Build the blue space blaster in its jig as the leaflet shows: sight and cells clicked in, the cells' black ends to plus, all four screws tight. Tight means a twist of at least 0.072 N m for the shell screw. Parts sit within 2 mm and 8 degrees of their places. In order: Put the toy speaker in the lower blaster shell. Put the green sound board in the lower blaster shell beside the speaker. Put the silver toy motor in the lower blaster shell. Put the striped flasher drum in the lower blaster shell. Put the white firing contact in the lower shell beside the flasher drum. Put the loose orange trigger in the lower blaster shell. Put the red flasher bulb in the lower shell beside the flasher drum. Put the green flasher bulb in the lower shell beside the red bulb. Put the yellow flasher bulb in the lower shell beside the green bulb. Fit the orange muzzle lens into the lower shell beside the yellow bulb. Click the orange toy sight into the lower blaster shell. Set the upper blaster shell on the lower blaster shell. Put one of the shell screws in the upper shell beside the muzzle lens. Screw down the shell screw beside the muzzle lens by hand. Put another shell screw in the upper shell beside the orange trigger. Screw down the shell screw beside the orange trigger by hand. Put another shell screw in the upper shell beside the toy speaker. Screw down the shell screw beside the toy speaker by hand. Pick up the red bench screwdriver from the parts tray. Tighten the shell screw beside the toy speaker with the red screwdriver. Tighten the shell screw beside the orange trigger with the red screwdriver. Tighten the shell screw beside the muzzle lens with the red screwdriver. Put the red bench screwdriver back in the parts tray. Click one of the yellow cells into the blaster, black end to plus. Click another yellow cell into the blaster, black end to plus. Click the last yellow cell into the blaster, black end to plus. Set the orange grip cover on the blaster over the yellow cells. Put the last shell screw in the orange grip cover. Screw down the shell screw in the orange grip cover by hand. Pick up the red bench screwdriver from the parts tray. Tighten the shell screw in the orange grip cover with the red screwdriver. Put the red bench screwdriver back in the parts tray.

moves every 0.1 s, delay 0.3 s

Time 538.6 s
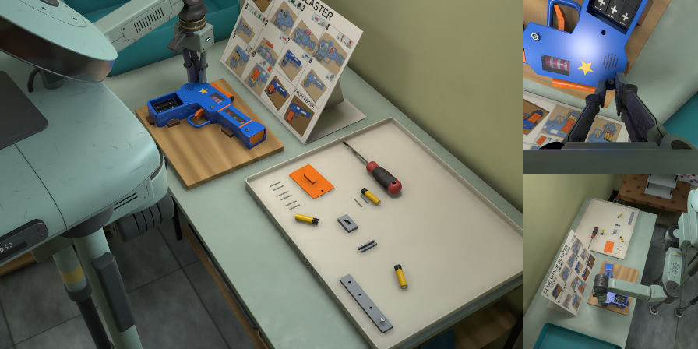C545 R455724575499600500417499556015e392681512

R500492500
hold
R500500500
hold
R501500499500500499531
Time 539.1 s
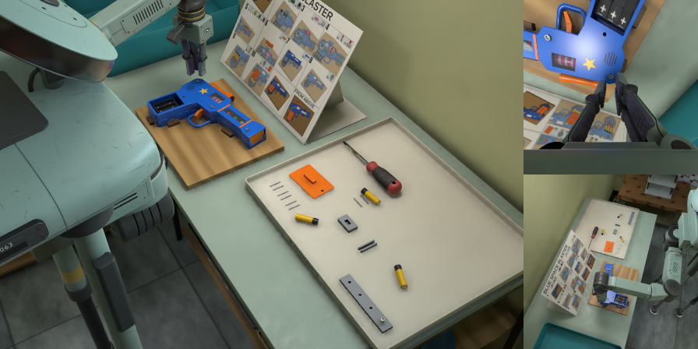C545 R455718575499600500417499556015e393678512

R504497497501499499500
R510494492501497499500
R524493481503493498500
R537494471505489497500
R546497464506487497500
R549499462506486496500
R551500461507486496500
